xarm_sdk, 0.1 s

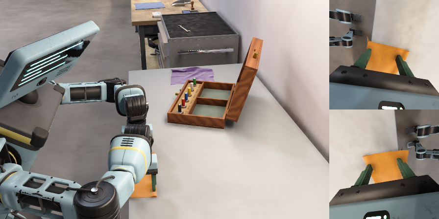R 469 -102 14, -1 4 -100, -100 0 1, 70. L 465 85 14, -1 -3 -100, 100 1 -1, 69. Base. Camera 494 -1037 794, 6 88 -47, 100 -9 -4
right.set_servo_cartesian([468.7, -102.5, 13.8, 179.7, 2.0, -89.8])
right.set_gripper_position(543)
left.set_servo_cartesian([464.8, 84.6, 14.0, -179.6, 2.0, 90.6])
left.set_gripper_position(537)
base.move(0.0, 0.0, 0.0)

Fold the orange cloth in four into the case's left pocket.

right.set_servo_cartesian([473.6, -102.7, 11.3, 179.7, 2.0, -89.4])
right.set_gripper_position(604)
left.set_servo_cartesian([469.9, 84.9, 11.4, -179.7, 2.0, 90.6])
left.set_gripper_position(606)
base.move(0.0, 0.1, 0.0)
